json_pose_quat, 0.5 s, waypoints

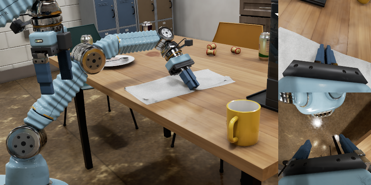R 312 13 207, 0 0 -100, 0 100 0, 94. L 594 502 20, 54 -46 -70, -64 -77 0, 10. Camera 680 -667 439, -23 91 -35, 97 21 -8
{"right": {"position": [0.312, 0.013, 0.207], "rotation": [0.001, 0.000, -1.000, 0.001], "gripper": 0.094}, "left": {"position": [0.594, 0.502, 0.020], "rotation": [0.132, 0.867, -0.316, 0.361], "gripper": 0.010}}

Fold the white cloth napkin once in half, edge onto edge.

{"right": {"position": [0.313, 0.013, 0.207]}, "left": {"position": [0.594, 0.502, 0.018], "rotation": [0.130, 0.869, -0.316, 0.358], "gripper": 0.021}}
